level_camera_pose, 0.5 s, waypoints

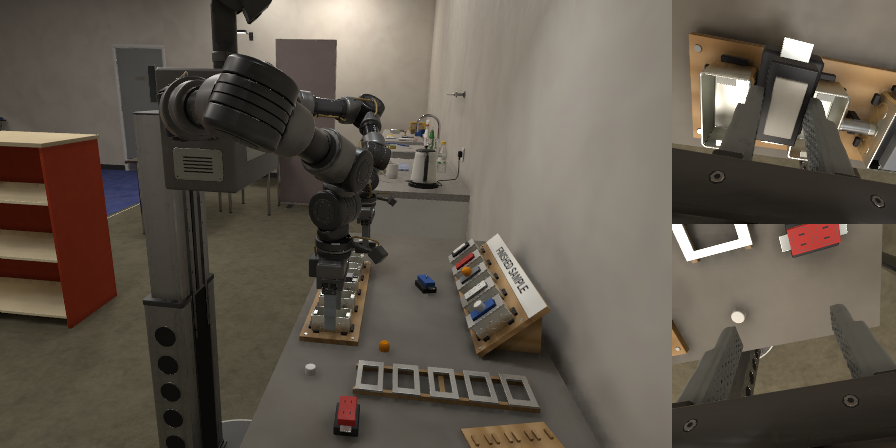R 4 412 777, 0 100 0, -13 0 -99, 70. L 113 485 1428, 4 100 -1, -18 0 -98, 32. Base. Camera 619, 1 29 96, 100 -2 0
R501603444500600500487500401070 L528621607504600499482500402032 B500500500

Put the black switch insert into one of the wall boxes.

R501603444501600500486500401070 L515625623506600499486500401021
